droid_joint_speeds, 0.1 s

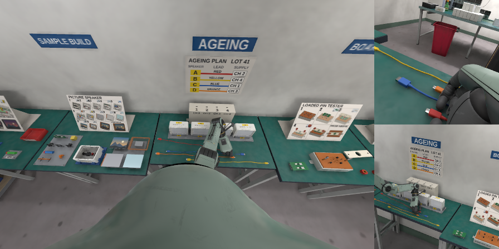R joints 22 32 44 -34 -103 161, 489 -331 777, 2 -38 -93, -100 -7 1, 8, tips 22 37 127, 24 76 130, 8 52 89, -13 48 79. Torso joints 706. Base. Camera 102 0 1676, 58 -1 -81, -2 -100 0

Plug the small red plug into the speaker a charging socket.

[0.02, 0.20, -0.38, 0.10, 0.04, 0.26, 0.92, 0.000, 0.000, 0.000, 0.000, 0.000, 0.000, 0.000, 0.000, 0.000, 0.000, 0.000, 0.000, -0.002, 0.000, 0.000, 0.00]
